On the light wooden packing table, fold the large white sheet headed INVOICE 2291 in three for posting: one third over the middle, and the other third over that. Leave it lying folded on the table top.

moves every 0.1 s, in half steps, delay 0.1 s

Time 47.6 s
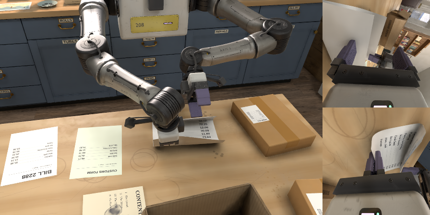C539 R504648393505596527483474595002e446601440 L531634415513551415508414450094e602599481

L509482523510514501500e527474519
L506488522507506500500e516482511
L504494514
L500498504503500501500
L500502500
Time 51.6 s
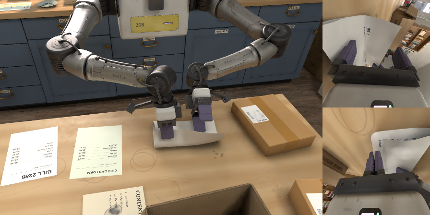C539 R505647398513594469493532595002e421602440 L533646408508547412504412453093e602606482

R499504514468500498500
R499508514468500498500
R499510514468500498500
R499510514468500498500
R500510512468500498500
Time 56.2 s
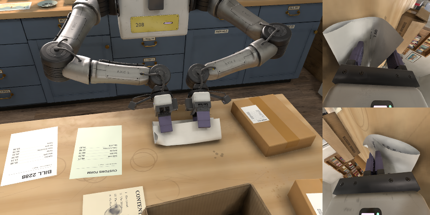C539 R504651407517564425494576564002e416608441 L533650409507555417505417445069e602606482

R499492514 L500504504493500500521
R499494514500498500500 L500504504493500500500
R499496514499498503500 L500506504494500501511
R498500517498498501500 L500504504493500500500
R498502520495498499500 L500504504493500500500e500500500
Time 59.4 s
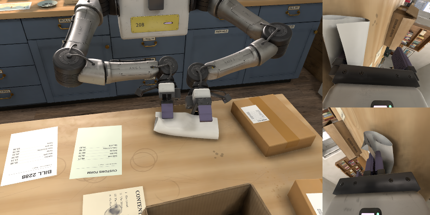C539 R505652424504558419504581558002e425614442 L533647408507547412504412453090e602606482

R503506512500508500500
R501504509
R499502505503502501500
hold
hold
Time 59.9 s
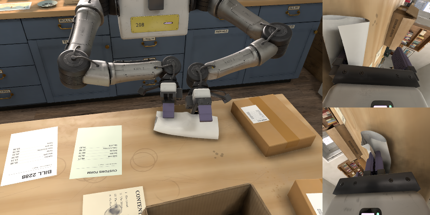C539 R506653425500559419506581559002e427616442 L533647408507547412504412453090e602606482

hold
R498508504506496503500
R498514504512494505500
R498516504515492505500
R499518505516492507500
R499520505515494505500
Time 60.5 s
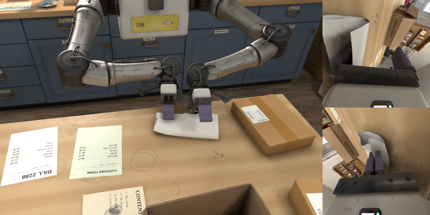C539 R506655425501565424501576565003e426616442 L533647408507547412504412453090e602606482

R499520505511496503500
R499514505507498500500
L499514503
L499502510
L501490521
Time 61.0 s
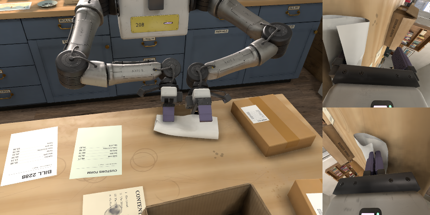C539 R506656425501569427500573569003e426616442 L533646408508547412504412453091e602606483

L505482544502506508500
L511476563506512515500
L522478568508514518500
L524478560512514516460
L523468542522512506460e541450534
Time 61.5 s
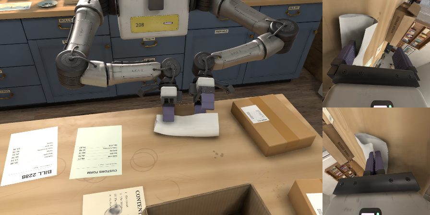C539 R506656425502569427499573569002e426616442 L536642422495552415509415448094e614603493

L520458523530510492460e520422511
L516458511536510486500
L513466506537514483460
L503482494537536472460
L497498476538558462460
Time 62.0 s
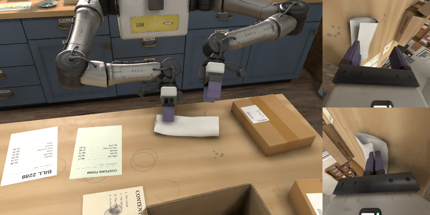C539 R506656425502569427499573569002e426616442 L541632426492575434493434425067e616583493

L494504457538568459460
L489504446538572459460
L482504450538574459464
L478504462538572462500
L467506480529570471500
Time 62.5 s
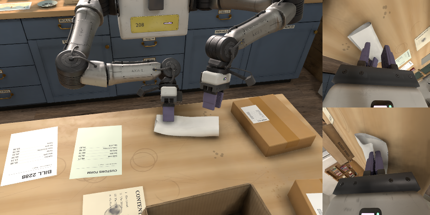C539 R506656425501569427499573569002e426616442 L538632413494596472427476436022e598574479

L454506492520566483500
L441512498517562490500
L432514496517562490500
L427518494516562491500
L425520495517558493500
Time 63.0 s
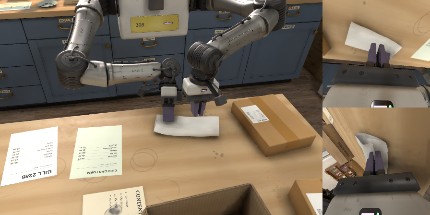C539 R506656425502569427499573569002e426616442 L523635410498600494401497488007e580578469

L424526501511538496500e425518475
L425534507503514498500e436512482
L425544514
L423548520
L449532516
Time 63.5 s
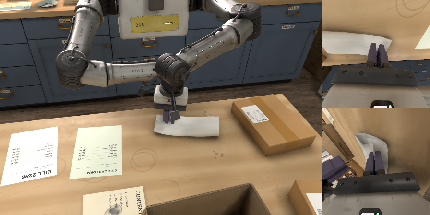C539 R506656425501569427499573569002e426616442 L502644411500600500401500511007e562584463

L482512508
hold
hold
hold
hold
L500502504
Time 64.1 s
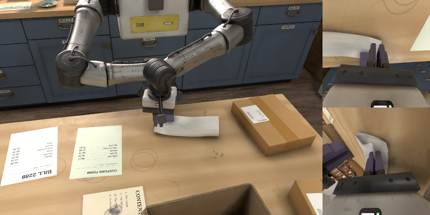C539 R506656425502569427499573569002e426616442 L498646412500600500401500510007e560585463

hold
L500502504
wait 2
L500526504
L500548504
L500556504
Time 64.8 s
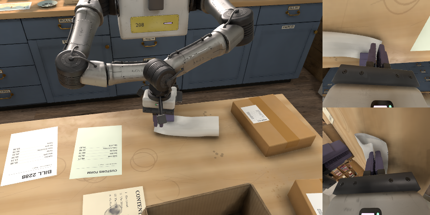C539 R506656425502569427499573569002e426616442 L498650412500600500401500510007e560588463

L499550503
L499544503e493520500
L499536503e493514500
L502526503
L502522503
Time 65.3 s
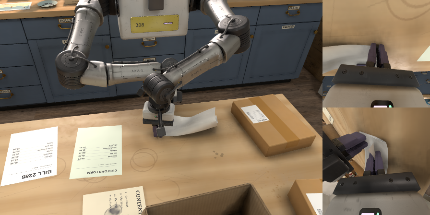C539 R506657425501569428499572569002e426616442 L498658412500600500401500510007e559592463

L502498503
L505470504
L514452501
L527452498
L538478498e532476507
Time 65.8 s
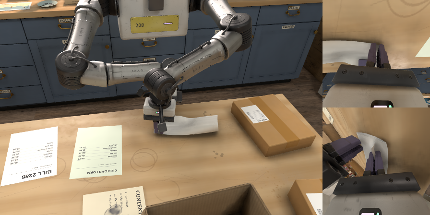C539 R506657425502569427499573569002e426616442 L500652412500600500401500510007e562588463

L543506498e532494507
L529536502e517520502
L511554503e502534499
Re500500500 L499554503e495528499
L498542504
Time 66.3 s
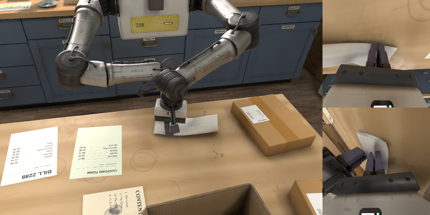C539 R506657425502569427499573569002e426616442 L507658411500600500401500510008e566591464

L500526504
L499522505
L499498505
L502470503
L513452502
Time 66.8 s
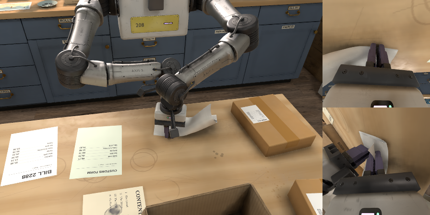C539 R506657425502569427499573569002e426615442 L507657411500600501401500510007e566590464

L528452500
L541478499
L543508498e527496507
L528536500
L510554501
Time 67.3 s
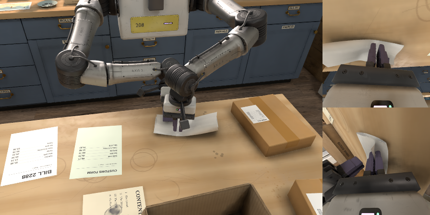C539 R506657425502569428499572569002e426615442 L516651410500600500401500510007e573588466

L500556504
L498542504
L499526503
L499522505
L500498504
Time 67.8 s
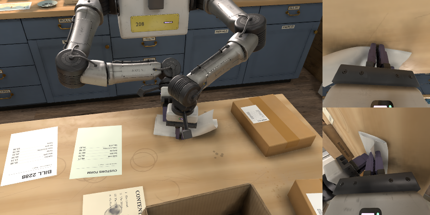C539 R506657425501569428499572569002e426615442 L516659410500600501401500510007e572592466

L502470503
Re497504499 L513450502e516464504
L529452502
L540478502
L541506499
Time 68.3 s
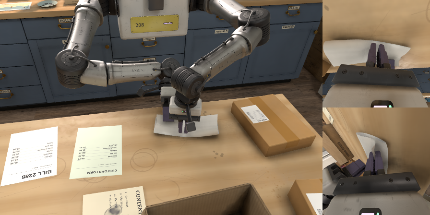C539 R506657425502569428499572569002e426615442 L520650410500600500401500510007e578586467

L528536500
L510554501
L499554503
L499542503e495518499
L499526503
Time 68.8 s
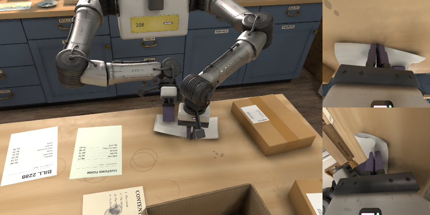C539 R506657425501569427499573569002e426615442 L525658410500600500401500510007e579591468

L500522504
L500498504
L502470503
L513452502
L528450500
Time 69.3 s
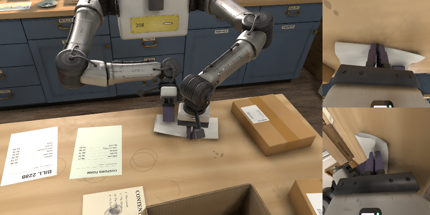C539 R506657425502569427499573569002e426615442 L525654410500600500401500510007e580588468

L541476499e529480513
L543506498e526496513
L528538500e513514506
L508556502
L499554503
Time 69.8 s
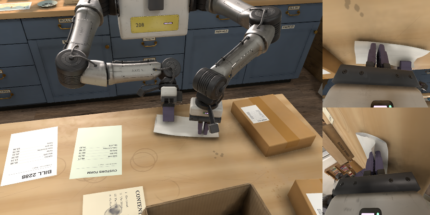C539 R506657425501569428499572569002e426615442 L534655409500600500401500510007e584589470

L499542503
L501526502
L502522503
L500498504
L504470502
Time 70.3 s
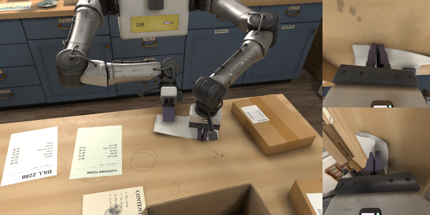C539 R506657425501569427499573569002e426615442 L534658409500600501401500510007e584591470

L514450501
L530452499
L538478498
L541506499e520494511
L528536500
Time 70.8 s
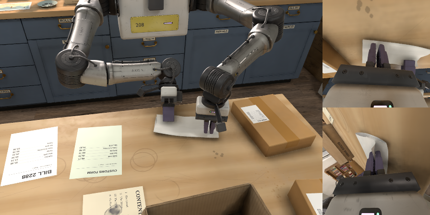C539 R506657425502569427499573569002e426615442 L540650409500600500401500510007e589586473

L510554501
L499554503
L499542503
L500526504
L500526504
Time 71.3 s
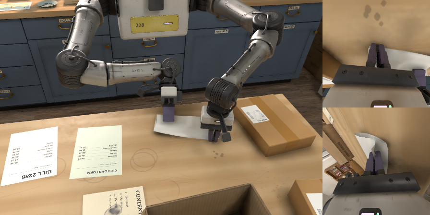C539 R506657425501569428499572569002e426615442 L543658408500600500401500510007e589591472

hold
hold
hold
R499502505500500500514
R499494505498500501500
R498488504497500499500
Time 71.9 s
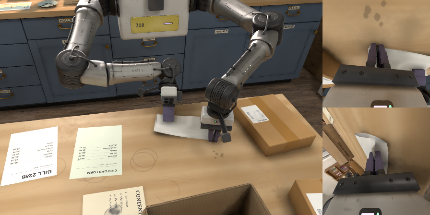C539 R506656426501569427499573569002e426615442 L543659408500600501401500510007e589591472

R498488504497500499500
hold
R499496503
R499492510
R499488519
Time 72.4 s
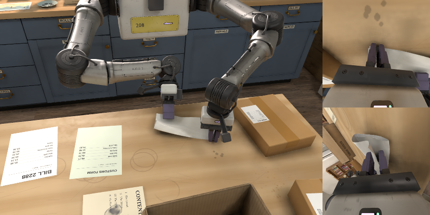C539 R506654426501567426499574567016e426614442 L543659408500600501401500510007e589591472

R499480531498500501500
R499472538
R498468540
R497466539502500499540 L500524504
R494466534507498500540e503472494 L500514504
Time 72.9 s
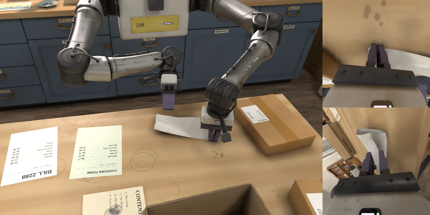C539 R506647435501567426499574567016e428612441 L543659408500600501401500510007e589591472

R488466528514496501540e494450490 L499500503
R484464524517496502540e484440489 L501482502
R478462522517496502540e479438492 L500466500
R473460518517496502540e474426495 L501452495
R470458516517496502540e466418497 L503446489
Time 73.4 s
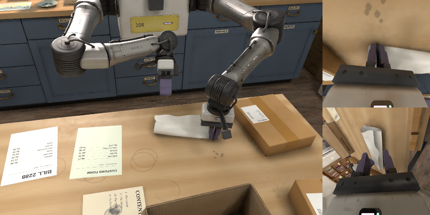C539 R502637442503576435496565576043e424596439 L543654408500600500401500510007e589587473

R464454514517496502540 L505442488
R460454512517496502537e448444507 L506442490500500500540
R457452509517494502500e442452511 L508446493500494500540
R457450506516496500500e441462514 L508446493500488500540
R473470505e464480510 L509446492500486500540
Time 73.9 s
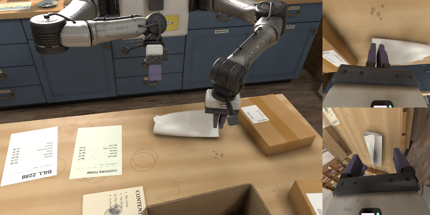C539 R491624445505585448491552585088e411581441 L544638406500600500400500507011e589580473

R491492501503500501500e488494503 L512448493500486500540
Re500500500 L517450497500486500540
L517450497500486500540
L517452497502486499540e501472506
L517454497500488500540e500468504
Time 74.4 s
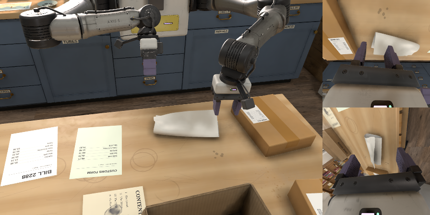C539 R489621445505587450491550586094e409580441 L548624404500600500400500494056e590573475

L511474498500494500533e502486503
Le501498502
hold
hold
hold
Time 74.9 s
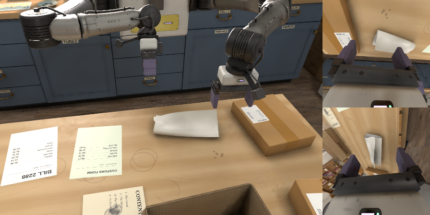C539 R489621445505587450491550586094e409580441 L550619404500600500401500490094e590571475

R500500500 L500500500
L499500498
hold
hold
L502500499
hold
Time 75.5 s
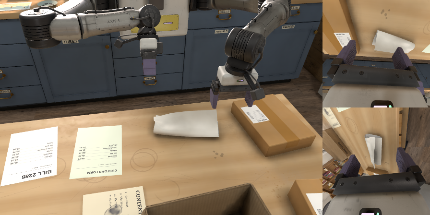C539 R489621445505587450491550586094e409580441 L550619404500600500401500490094e590571475

L500500500
L490506503500482500460
L476518507500454500460
L466528509500434500460
L464534510500428500464e486502492
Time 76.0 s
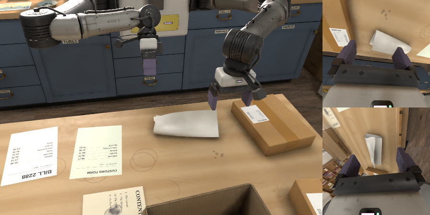C539 R489621445505587450491550586094e409580441 L547621405500600500405500467084e589572474

L468536509500426500500
L470536508500426500500
L471540510500426500500
L476542510500428500500e489506493
L478546510500428500500
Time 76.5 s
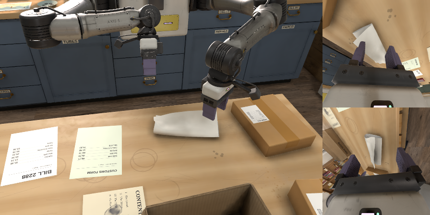C539 R489621445505587450491550586094e409580441 L538632407500600500448500414053e586574472

L479546508500426500500
L482550508500444500500
L484552509500474500500
L490552511503494501500e495522496
L495548512
